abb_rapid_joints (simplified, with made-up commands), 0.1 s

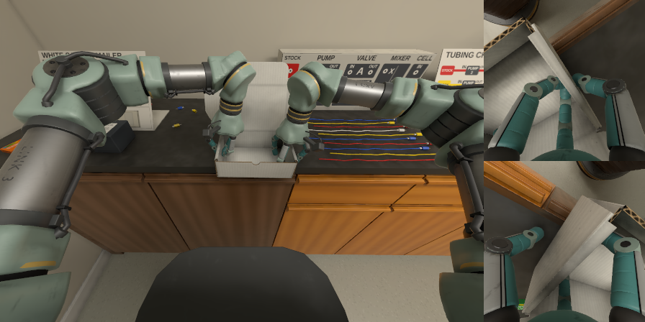R joints 104 33 -95 98 -110 106 120, 501 -140 17, 1 6 -100, -1 100 6, 68, tips 0 -42 147, 36 21 147, -36 21 147. L joints 109 12 -100 84 -116 119 117, 514 60 39, 2 19 -98, 3 98 19, 4, tips 0 21 145, 5 0 145, -4 0 145. Torso joints 294. Base. Head 0 43. Camera 104 1 380, 73 0 -68, 0 -100 0
T_ROB_R: MoveAbsJ [104.5,33.3,-95.2,98.3,-110.4,106.4,120.4], v10, fine, tool0;
T_ROB_R: g_MoveTo 67.9;
T_ROB_R: Set_thumb [0.0,-42.1,146.9];
T_ROB_R: Set_index [35.9,21.1,146.7];
T_ROB_R: Set_middle [-36.4,21.2,147.3];
T_ROB_L: MoveAbsJ [109.1,12.2,-100.0,84.0,-115.9,118.7,117.3], v10, fine, tool0;
T_ROB_L: g_MoveTo 3.8;
T_ROB_L: Set_thumb [0.0,20.6,145.0];
T_ROB_L: Set_index [4.8,-0.2,145.0];
T_ROB_L: Set_middle [-4.3,0.0,145.5];
Set_torso [294.4];
Set_base [0.0,0.0,0.0];
Set_head [0.0,43.0];

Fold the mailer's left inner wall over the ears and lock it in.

T_ROB_R: MoveAbsJ [103.1,33.5,-95.7,98.3,-110.8,105.5,120.6], v80, fine, tool0;
T_ROB_R: g_MoveTo 64.4;
T_ROB_R: Set_thumb [0.0,-43.9,147.7];
T_ROB_R: Set_index [34.2,17.3,147.4];
T_ROB_R: Set_middle [-33.3,18.9,147.1];
T_ROB_L: MoveAbsJ [108.6,9.7,-102.9,82.4,-117.1,119.4,116.9], v150, fine, tool0;
T_ROB_L: g_MoveTo 34.3;
T_ROB_L: Set_thumb [0.0,-6.8,129.2];
T_ROB_L: Set_index [-29.0,16.7,111.7];
T_ROB_L: Set_middle [30.6,17.8,110.7];
Set_torso [293.4];
